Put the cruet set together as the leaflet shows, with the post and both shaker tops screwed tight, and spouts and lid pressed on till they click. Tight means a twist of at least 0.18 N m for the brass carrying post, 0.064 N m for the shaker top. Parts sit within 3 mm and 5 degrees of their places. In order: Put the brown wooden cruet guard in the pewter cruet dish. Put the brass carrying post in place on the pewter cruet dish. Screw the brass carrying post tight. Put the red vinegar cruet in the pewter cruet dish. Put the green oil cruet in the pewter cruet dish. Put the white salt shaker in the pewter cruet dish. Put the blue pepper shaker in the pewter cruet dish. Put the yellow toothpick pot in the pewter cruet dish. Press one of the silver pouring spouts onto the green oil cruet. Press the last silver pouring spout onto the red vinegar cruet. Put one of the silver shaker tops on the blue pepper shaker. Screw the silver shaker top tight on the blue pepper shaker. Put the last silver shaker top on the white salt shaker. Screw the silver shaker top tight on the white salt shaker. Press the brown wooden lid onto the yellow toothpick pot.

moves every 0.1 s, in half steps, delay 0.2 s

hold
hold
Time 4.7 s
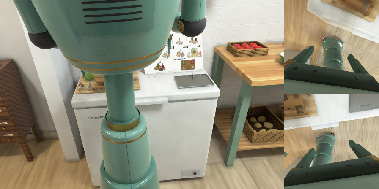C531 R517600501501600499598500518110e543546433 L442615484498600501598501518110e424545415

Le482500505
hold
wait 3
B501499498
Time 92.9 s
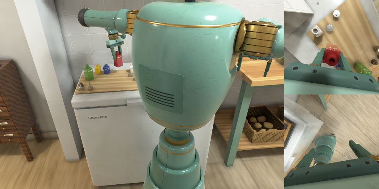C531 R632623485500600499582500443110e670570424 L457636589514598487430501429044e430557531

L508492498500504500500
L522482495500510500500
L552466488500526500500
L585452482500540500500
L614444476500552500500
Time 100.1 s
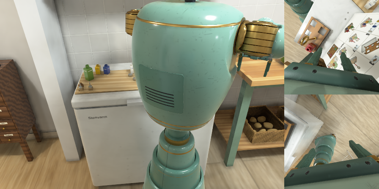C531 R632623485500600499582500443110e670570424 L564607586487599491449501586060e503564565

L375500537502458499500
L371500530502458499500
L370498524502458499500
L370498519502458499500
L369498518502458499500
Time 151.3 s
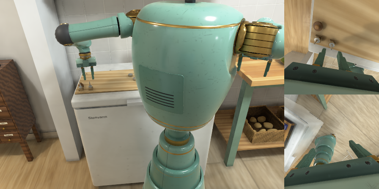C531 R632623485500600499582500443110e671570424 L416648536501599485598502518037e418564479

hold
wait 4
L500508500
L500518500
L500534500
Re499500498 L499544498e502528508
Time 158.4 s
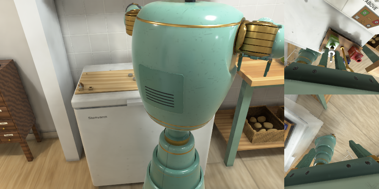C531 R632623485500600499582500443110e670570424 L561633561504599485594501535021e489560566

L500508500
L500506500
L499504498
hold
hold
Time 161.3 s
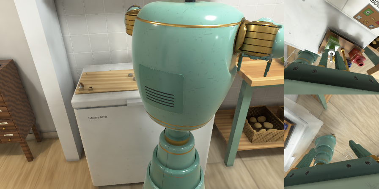C531 R632623485500600499582500443110e670570424 L561638561504599485594502535021e490562566

hold
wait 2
L499486498
L496468502
L481448515
L461438532502502499500
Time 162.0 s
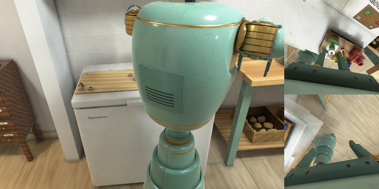C531 R632623486500600499582500443110e670570424 L561636561504599485594502535035e489561566

L432452552503504501500
L409474567
L391492572504504503500
L380498568
L374500558504504503500
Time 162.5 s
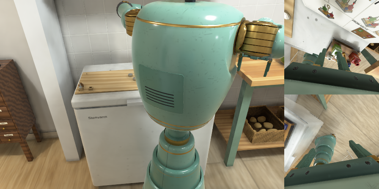C531 R632623486500600499582500443110e670570424 L541624576503599487595501532035e471556562

L375502546504504503500
L371502535504504503500
L366500526504504503500
L363500514504504503500
L363502503504504503500
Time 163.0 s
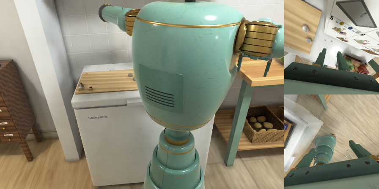C531 R632623486500600499582500443110e670570424 L510624587502599490596501529035e452557553

L361502495504504503500
L362502487504504503500
L362502479504502503500e440508417
Re500504500 L364500470504502503500e446514411
L366502458503504501500e452514406
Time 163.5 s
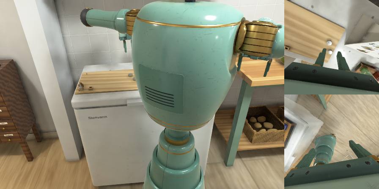C531 R632623485500600499582500443110e670571424 L468625586501600494597501526035e429558529

L372508446503504501500e458512404
L373520436504504503500e466516402
L382530431504504503500e475518407
L388536426504504503500e482522403
Re500502500 L391538415e492528400
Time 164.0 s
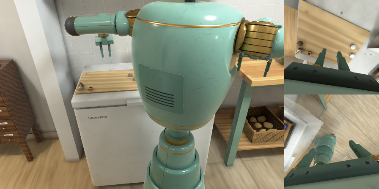C531 R632623485500600499582500443110e670571424 L436628572500600497597501522035e420562508

L398540407503502501500e500532398
L405544399503504501500e508536400
L421544404503504501500e511516410
L441542414503502501500e509492432
L460534438e504480457
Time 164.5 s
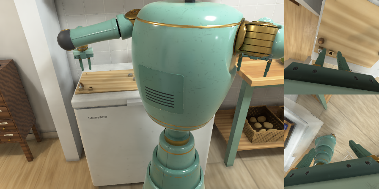C531 R632623485500600499582500443110e670571424 L409639548500600500598500519035e418570481

L477526460501500502500e501482481
L488520482e499482494
L497514495e497486504
Le497486506
L500502500
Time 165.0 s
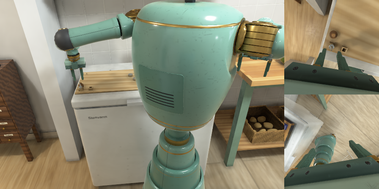C531 R632623485500600499582500443110e670571424 L401648535499600501598501518035e419566471

L500502500
hold
hold
hold
hold
hold
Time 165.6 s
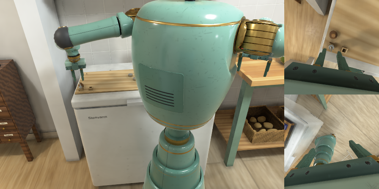C531 R632623485500600499582500443110e670571424 L401648536499600501598501519035e419565471

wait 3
L500508500e498490505
L502518499e497492511
L502530499e497496515
L499542498e496500522
L499542498e497500520
L498532501e499506514
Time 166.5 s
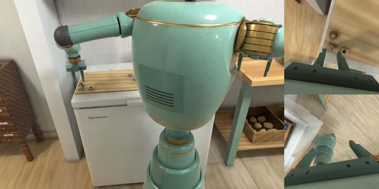C531 R632623486500600499582500443110e670571424 L401652536499600501598501519035e418564474

L500520500e499508512
L502512499
hold
hold
L499500498500502500465
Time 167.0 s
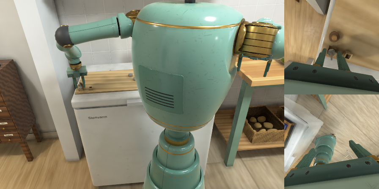C531 R632623485500600499582500443110e670571424 L401660536499600501598501519035e418565478

hold
L500500500500500500500
hold
L500498500
L500492500
L500484500
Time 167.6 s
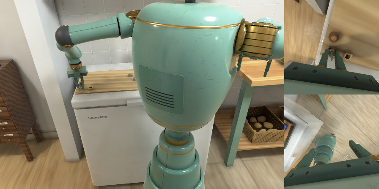C531 R632623485500600499582500443110e670571424 L401661536499600501598501518021e418565478

L502474499
L502466499
L500472500
L498482501
L500492500e498488505
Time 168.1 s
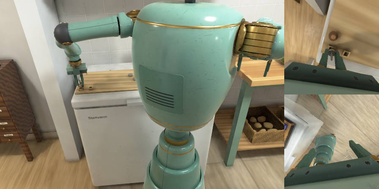C531 R632623485500600499582500443110e670571424 L401654536499600501598501518021e418561476

L500496500
hold
hold
L503494505
L509484518500502500500
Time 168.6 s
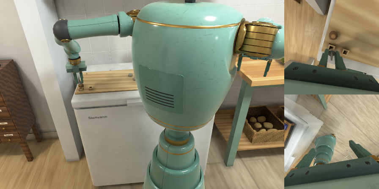C531 R632623485500600499582500443110e670571424 L401653536499600501598501518021e418559477

L522468541500508500500
L536456563500514500500
L550448582500516500500e497480554
L567444591500518500500e499482566
L578444592500520500500e502486567
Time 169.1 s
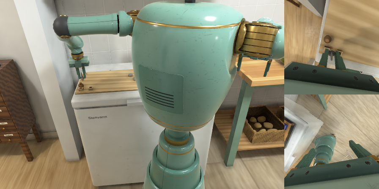C531 R632623485500600499582500443110e670571424 L407645546499600501599501511021e417554486

L585444588500520500500e506488571
L591446581500520500500e510490570
L596448574500520500500e513496572
L601452571499520498500e517502575
L606460568499518498500e523506581
